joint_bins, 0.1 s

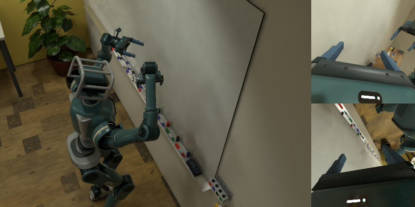R joints 145 42 -82 86 -42 106 -6, 320 -148 1373, 18 39 -90, -95 31 -6, 110. L joints 85 48 -16 123 -93 74 27, 379 140 1390, 66 -75 -7, -75 -66 -3, 110. Torso joints 374. Base. Camera -225 -1268 2519, 32 62 -72, 90 -44 2

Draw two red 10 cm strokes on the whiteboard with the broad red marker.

128 128 128 128 128 128 128 255 128 128 128 128 128 128 128 255 128 130 124 128
